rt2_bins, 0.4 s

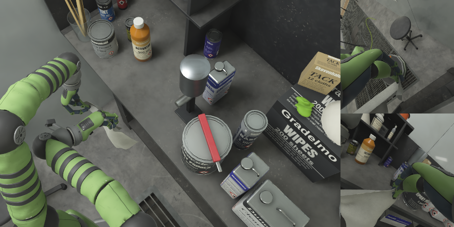R 429 358 167, 43 -7 -90, 90 0 43, 0, tips 13 35 145, 24 46 145, 6 46 144. L 416 531 62, 33 -27 -90, 93 -9 37, 0, tips 9 -43 144, 24 -40 144, 6 -55 143. Camera 344 -68 1182, 25 29 -92, 77 -64 0

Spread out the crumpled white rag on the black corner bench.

0 128 128 128 128 128 128 255 128 128 128 128 128 128 128 128 128 128 128 128 128 128 128 255 128 128 128 128 128 128 128 128 128
